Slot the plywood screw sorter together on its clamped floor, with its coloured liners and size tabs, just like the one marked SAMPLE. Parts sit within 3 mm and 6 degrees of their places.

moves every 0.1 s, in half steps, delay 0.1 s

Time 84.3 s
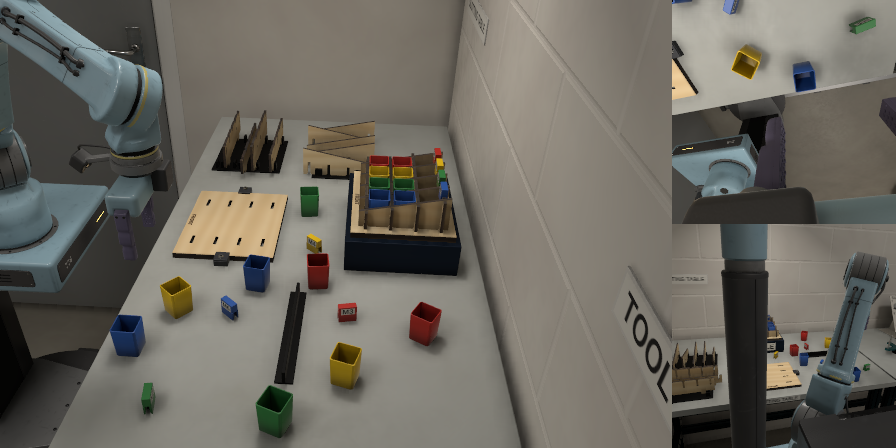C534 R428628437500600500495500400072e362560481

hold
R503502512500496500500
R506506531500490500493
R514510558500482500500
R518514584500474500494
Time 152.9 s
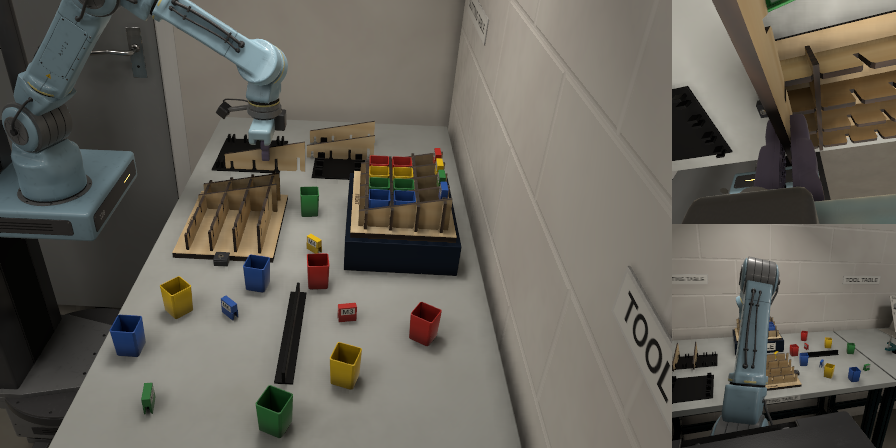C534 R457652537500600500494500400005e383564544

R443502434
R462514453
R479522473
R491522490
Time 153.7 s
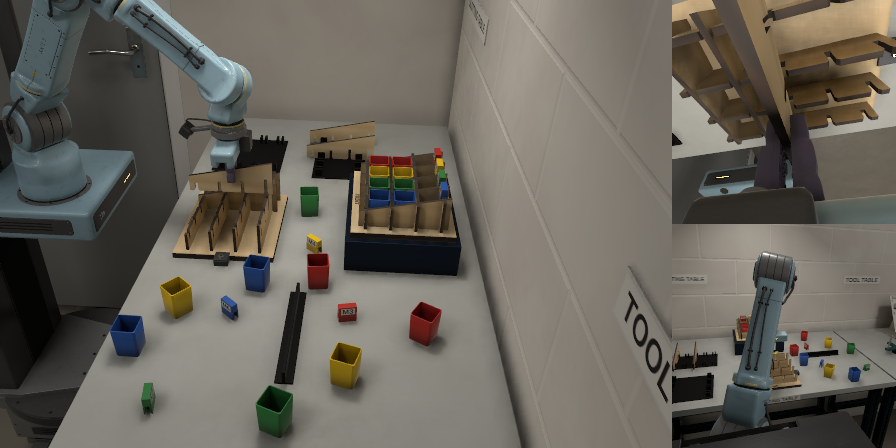C534 R445655523500600500494500400005e378562539

R500520500
R500530500
R500534500
R500536500
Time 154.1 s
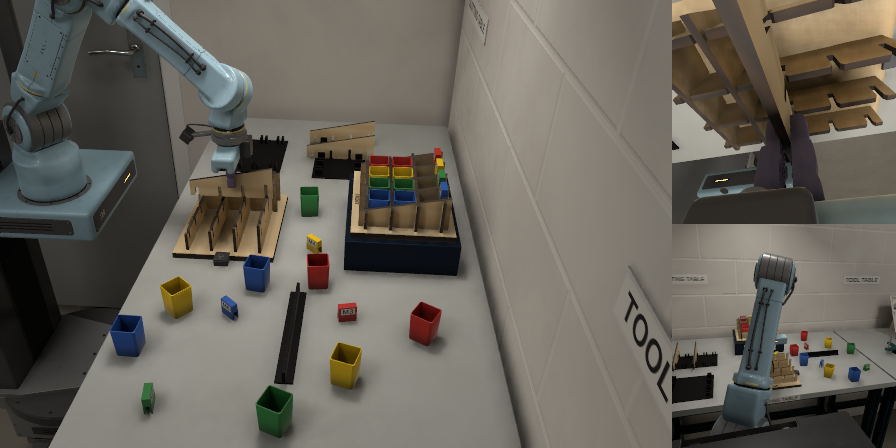C534 R445660523500600500494500400005e380564538

R500536500
R500538500
R500536500
R500530500
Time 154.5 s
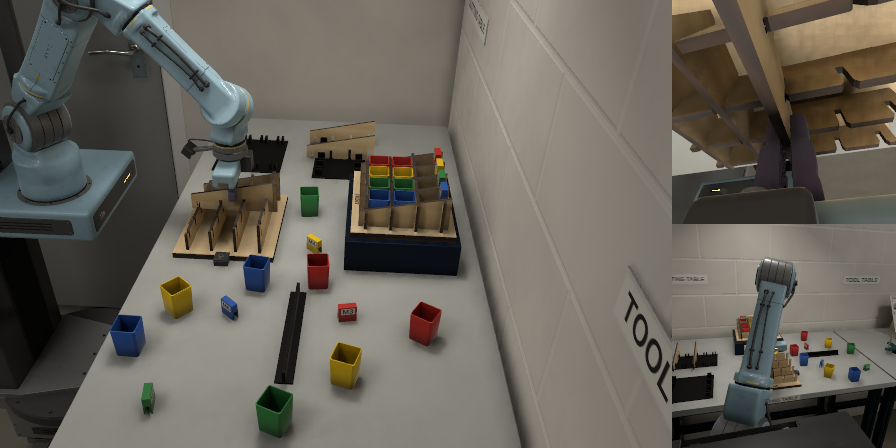C534 R445668523500600500494500400005e384567536

R500524500
R500520500
R498516499
hold
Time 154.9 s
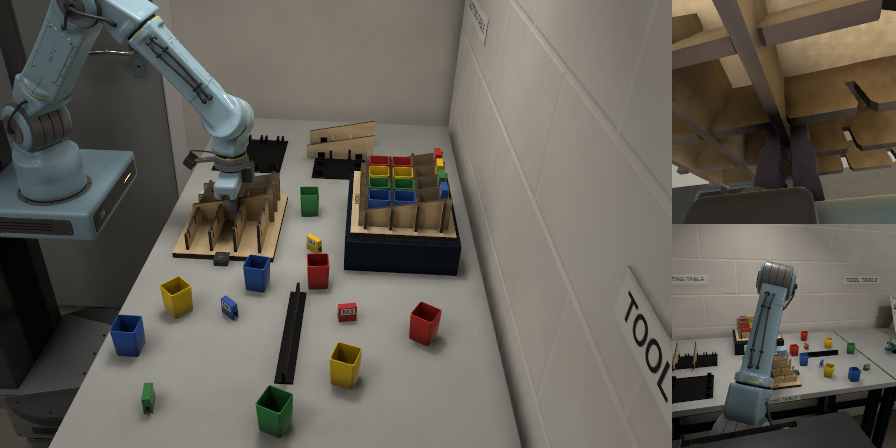C534 R445674523500600500494500400005e386569535

R500502500
hold
hold
R500502500500500500510
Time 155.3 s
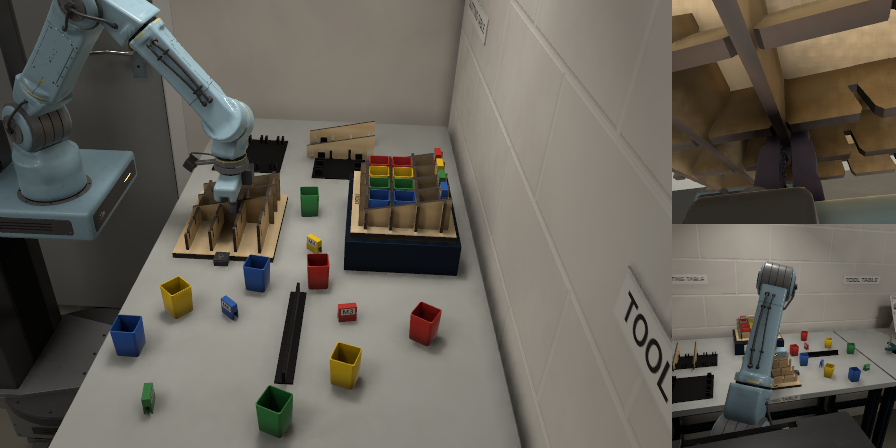C534 R445674523500600500494500400005e386569535

R500502500500500500509
hold
hold
R499490502
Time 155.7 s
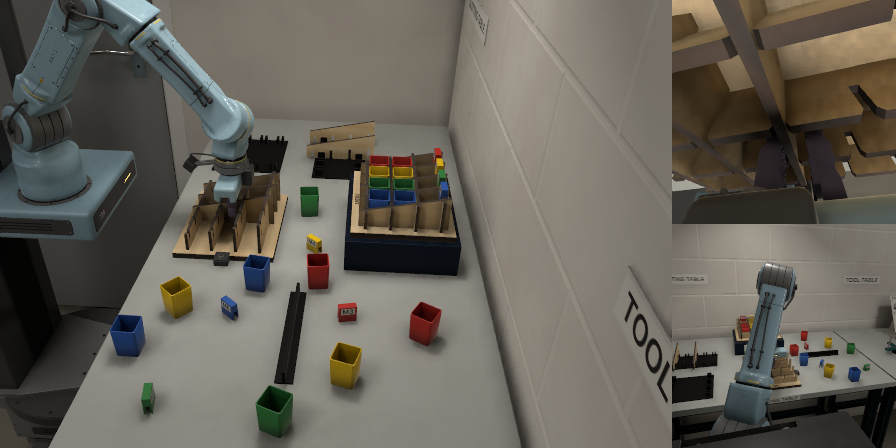C534 R445674523500600500494500400015e386569535

R500474504
R502454505
R504434506
R510428513
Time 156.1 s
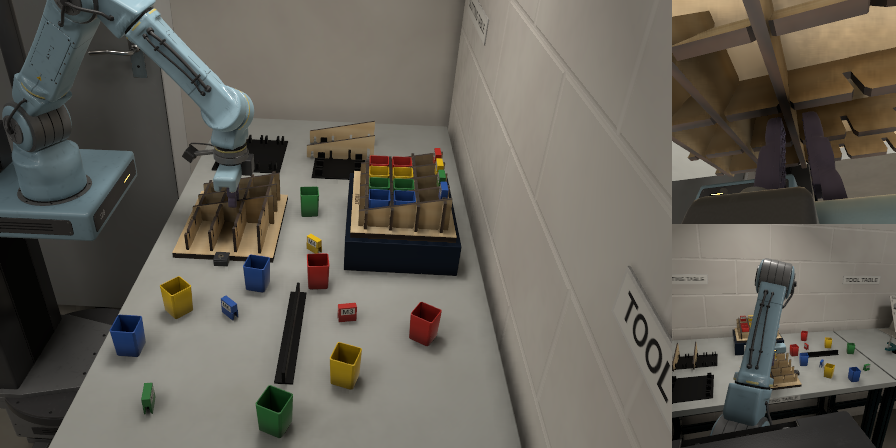C534 R446665524500600500494500400015e382565538

R518438525
R531458544
R546478561
R558494577
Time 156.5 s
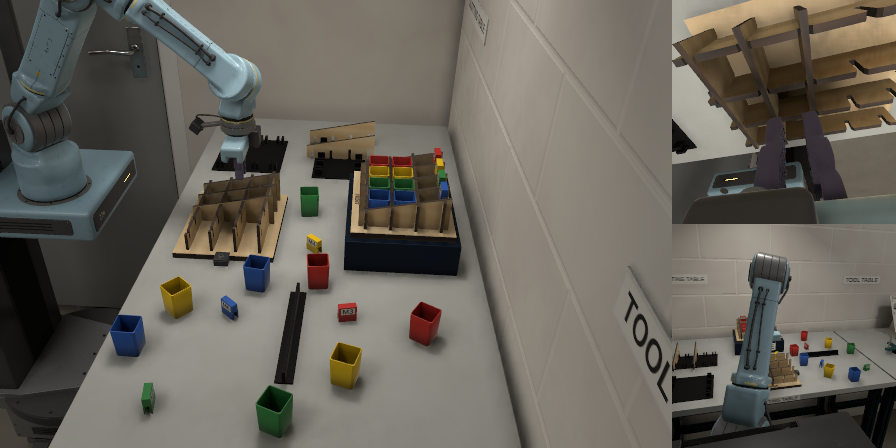C534 R452655533500600500494500400015e382563543

R564504589e549524528
R568508595e555530530
R568512595e557534535
R571512598
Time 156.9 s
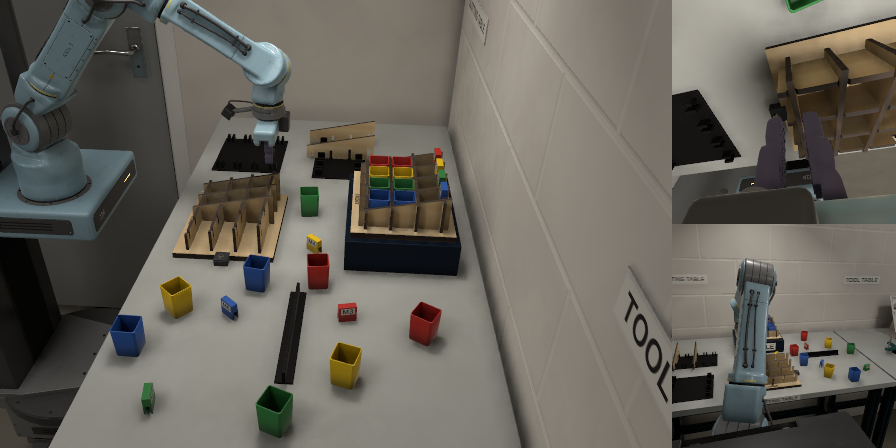C534 R467656553500600500494500400015e394570550

R570510596
R570510596
R570510596
R567510592
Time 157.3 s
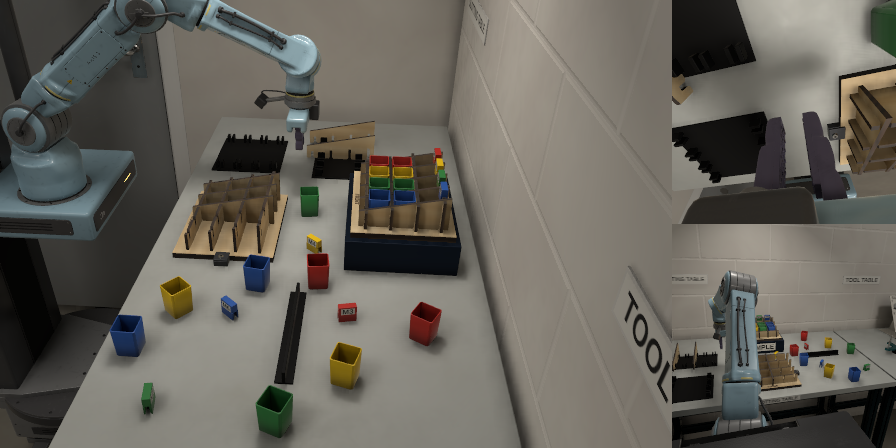C534 R482658575500600500494500400015e406580561

R560510583
R546508566
R531506544
R519502526
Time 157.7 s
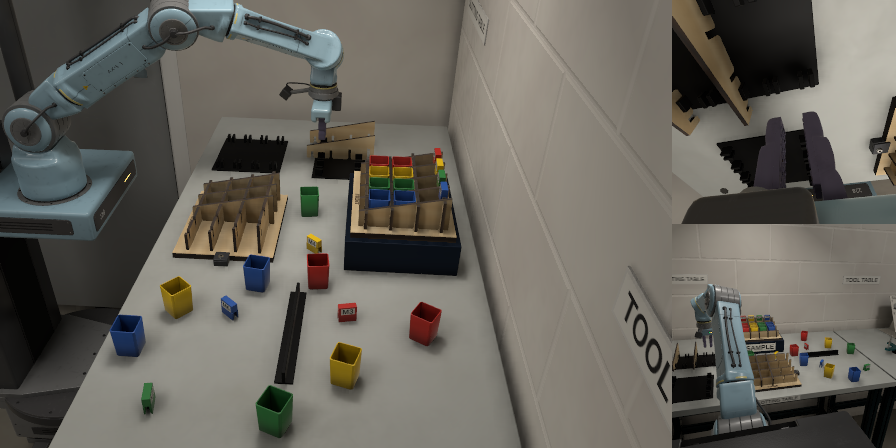C534 R492660589500600500494500400015e415591571

R509500510
hold
hold
hold
R506504507
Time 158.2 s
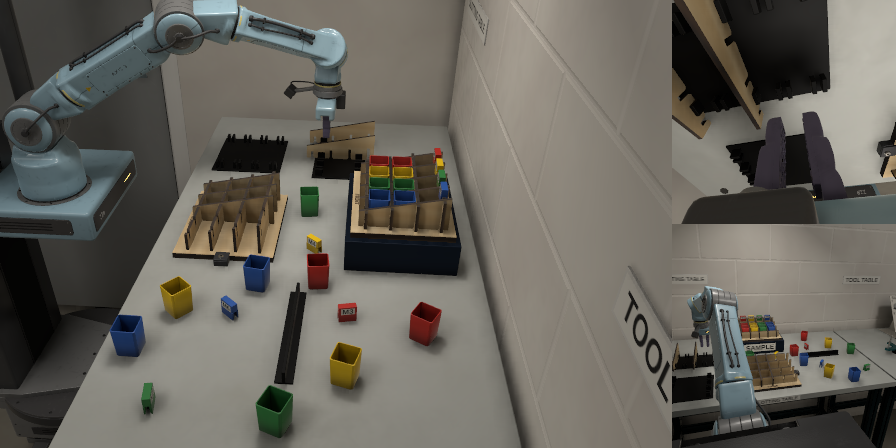C534 R493660591500600500494500400015e416592572

R513510516
R522516529
R527516538
R530518541
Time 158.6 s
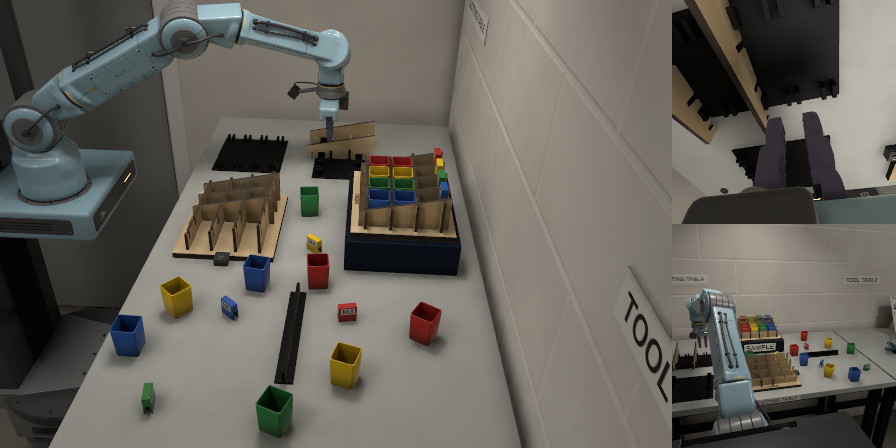C534 R496662595500600500494500400015e419599577

R531522539
R524524530
R515524520
R509528510
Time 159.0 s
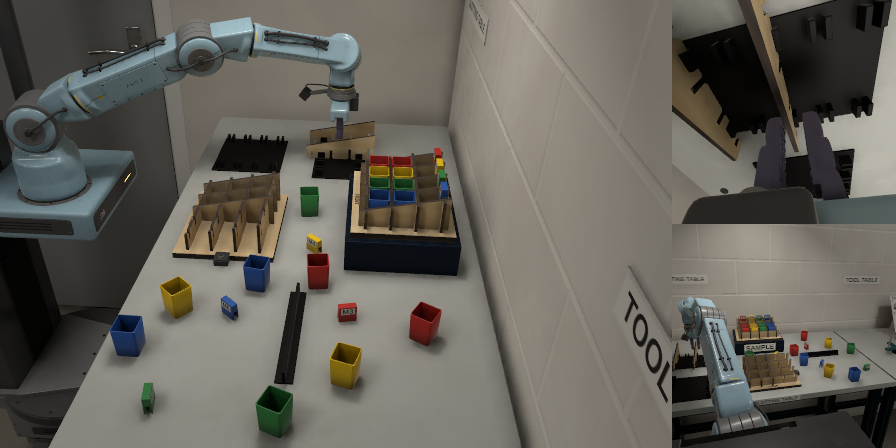C534 R502667603500600500494500400015e424610583

R503534503
R499534497
R500528496
R500520496
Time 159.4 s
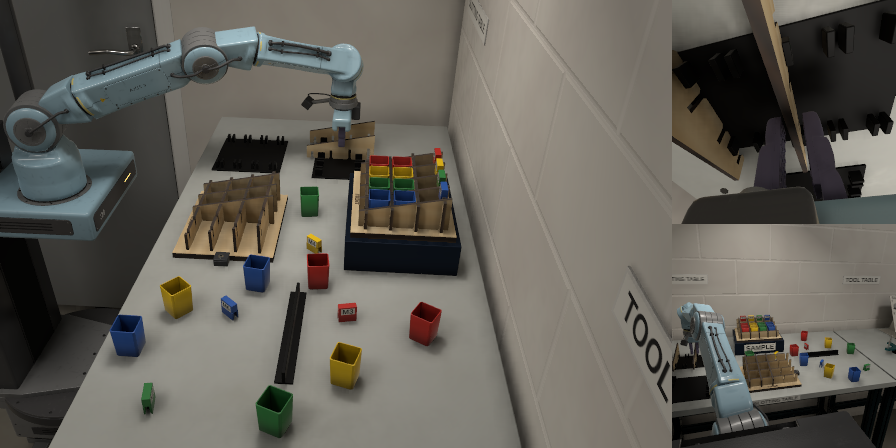C534 R503674603500600500494500400015e425612583

R500510496
hold
R500502500
hold
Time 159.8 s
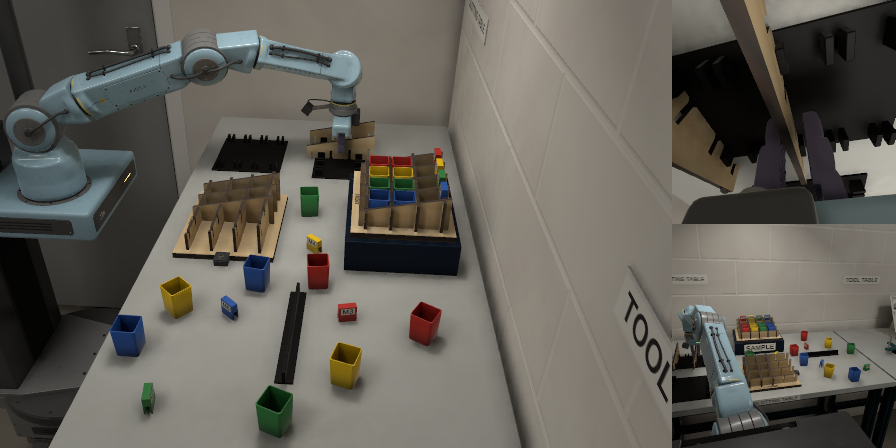C534 R503676602500600500494500400015e425612582

hold
hold
R500498500500500500485
hold
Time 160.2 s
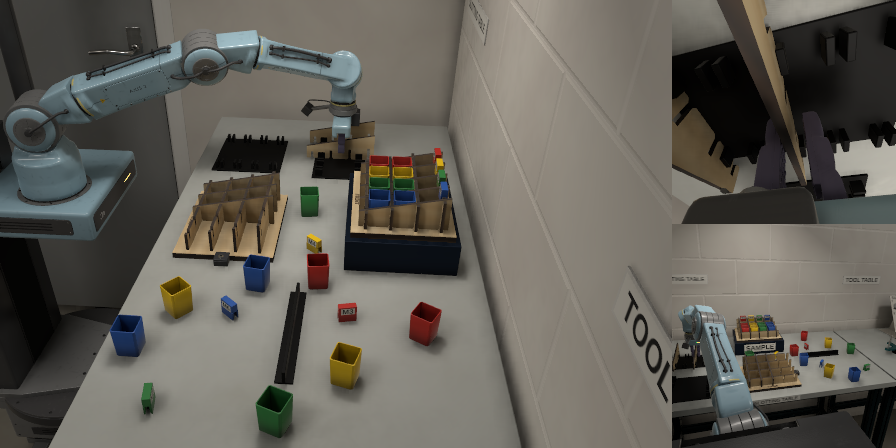C534 R503676603500600500494500400014e425612582

hold
hold
hold
hold
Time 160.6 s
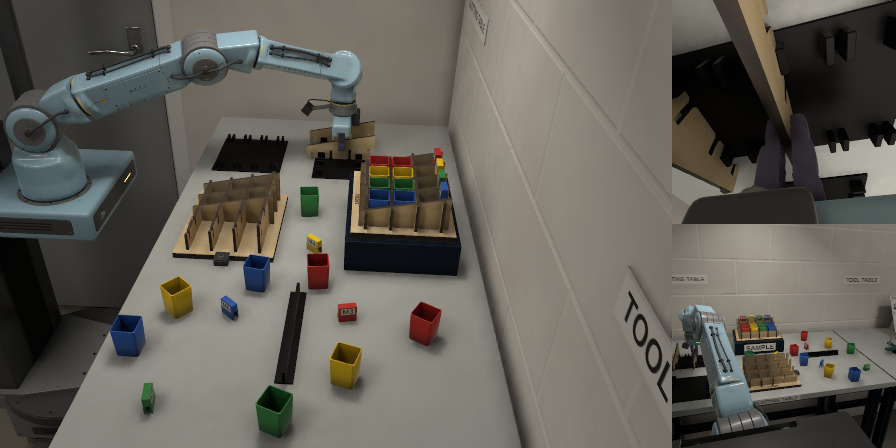C534 R503676602500600500494500400005e425612582

R500498500
R500480500
R499460497
R492442488
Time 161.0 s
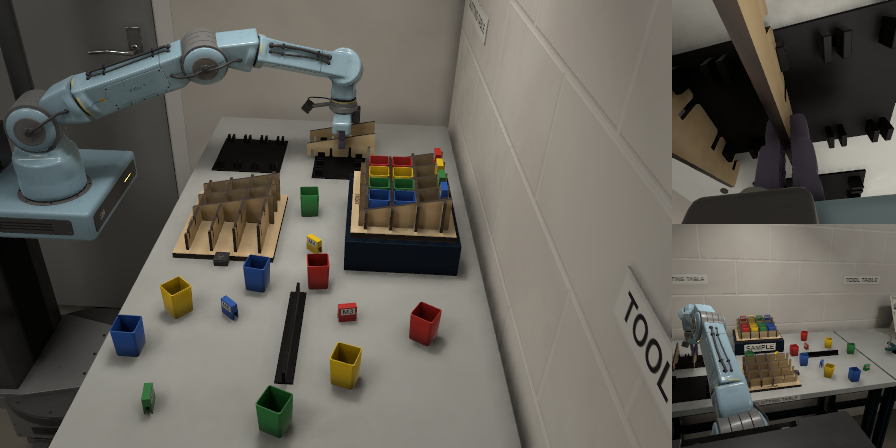C534 R503671602500600500494500400005e424610582

R485434474
R470444452
R457462433e462420442
R440474411e451412427
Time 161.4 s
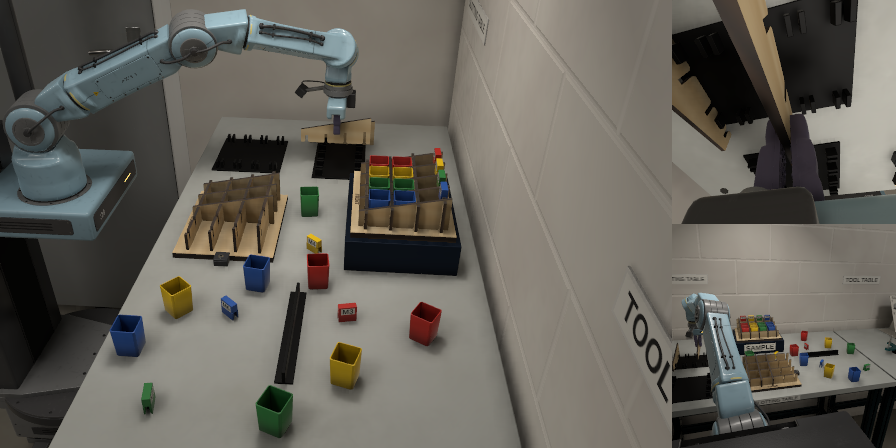C534 R497660593500600500494500400005e418596575

R433482397e443414425
R429486391e441424429
R429486391e441436435
R430486394e440446442
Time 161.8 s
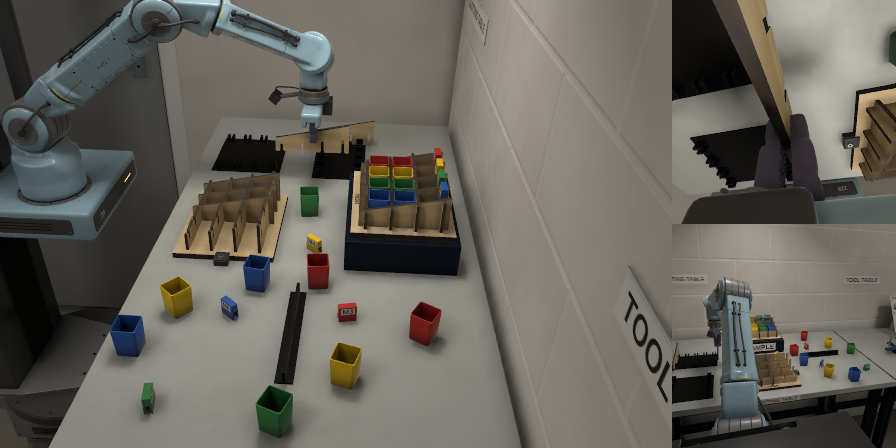C534 R482657569500600500494500400005e405579559

R429486391e439450443
R430486389e441456446
R431486392
R428486388
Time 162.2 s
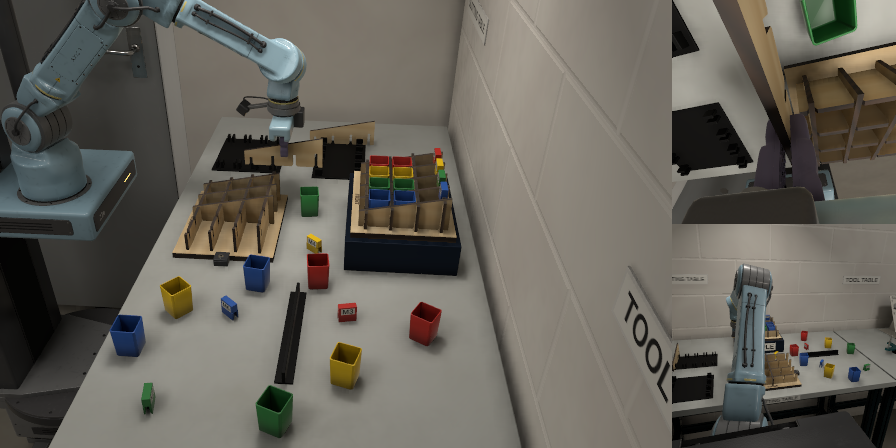C534 R466654545500600500494500400005e392569547

R429486391
R432488395
R433490397
R443496410
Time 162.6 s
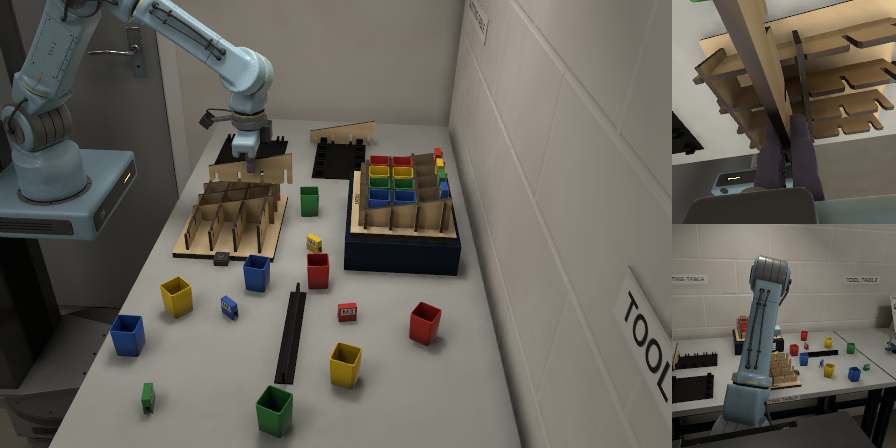C534 R451651522500600500494500400005e380564538

R457508433
R474520458
R485524478
R495518491
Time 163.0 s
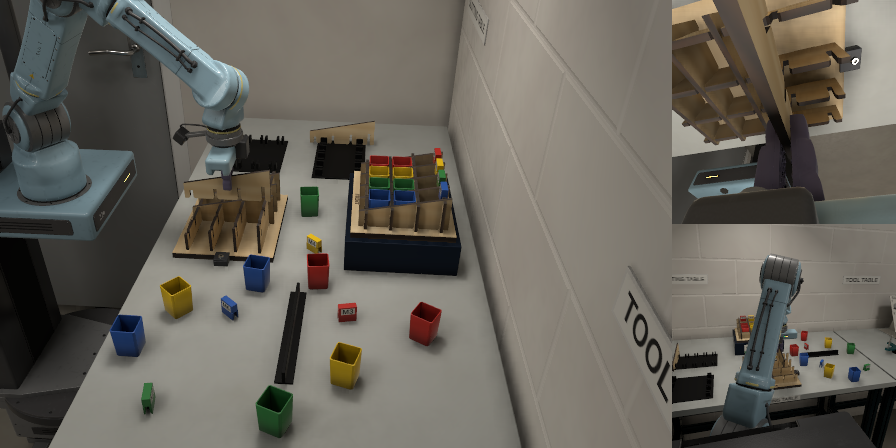C534 R445655511500600500494500400005e378564534

hold
hold
hold
R499510502
R501522503
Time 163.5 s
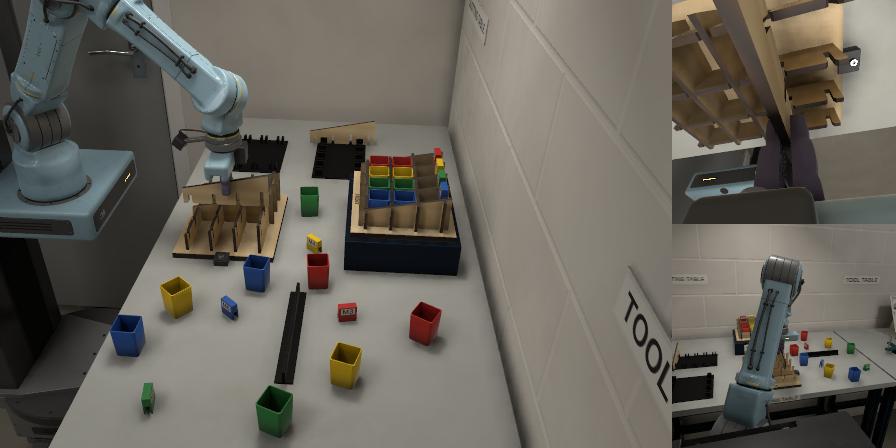C534 R445656511500600500494500400005e378564534

R502530501
R501534498
R500536500
R500536500
